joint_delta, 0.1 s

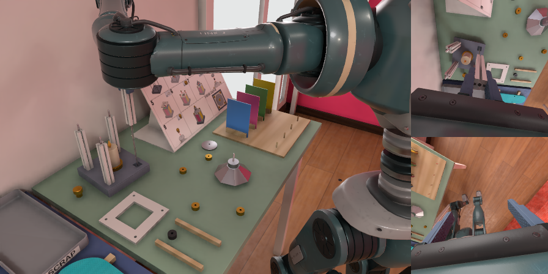R joints 92 53 -62 120 -73 115 -109, 357 -215 383, 0 0 -100, 0 -100 0, 110. L joints 81 101 -76 95 -88 95 -53, 307 585 273, 0 0 -100, -74 -67 0, 20. Torso joints 457. Base. Camera -458 493 614, 82 -12 -55, -15 -99 0

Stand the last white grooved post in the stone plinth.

L497501497501500494500490 B500500500
